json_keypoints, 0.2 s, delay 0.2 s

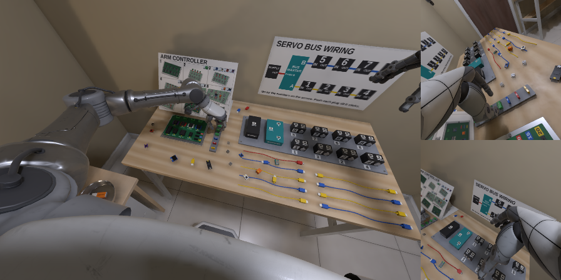R 584 -367 389, -5 29 -95, 99 17 0, 104, tips 9 -10 133, 25 112 135, 6 113 135, -11 113 131. L 603 107 66, 0 -3 -100, -4 100 -3, 15, tips 15 -28 134, 16 -73 135, 7 -47 80, -11 -44 71. Base. Head 14 54. Camera 126 16 651, 56 15 -82, 25 -97 0
{"right": {"points": [589.8, -402.1, 503.6, 522.8, -377.6, 389.0, 644.6, -356.4, 389.1], "thumb": [8.8, -9.9, 133.1], "index": [24.9, 112.3, 134.9], "middle": [6.5, 112.7, 135.3], "ring": [-11.4, 113.1, 131.3]}, "left": {"points": [603.2, 110.6, 185.5, 602.4, 124.6, 65.1, 603.8, 89.5, 66.1], "thumb": [15.0, -28.5, 133.7], "index": [16.5, -72.8, 135.1], "middle": [6.7, -46.9, 80.4], "ring": [-10.7, -43.5, 71.3]}, "base": [0.0, 0.0, 0.000], "head": [0.250, 0.950]}

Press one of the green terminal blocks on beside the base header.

{"right": {"points": [590.1, -401.7, 503.6, 523.1, -377.4, 389.0, 645.0, -356.1, 389.0], "middle": [6.5, 112.7, 135.4]}, "left": {"points": [604.9, 109.1, 149.4, 603.8, 123.2, 28.9, 605.5, 87.9, 30.0], "thumb": [14.8, -28.3, 133.8], "index": [16.3, -73.2, 135.1], "middle": [6.6, -46.9, 80.7], "ring": [-10.7, -43.5, 71.4]}, "base": [0.0, 0.1, 0.000], "head": [0.252, 0.949]}
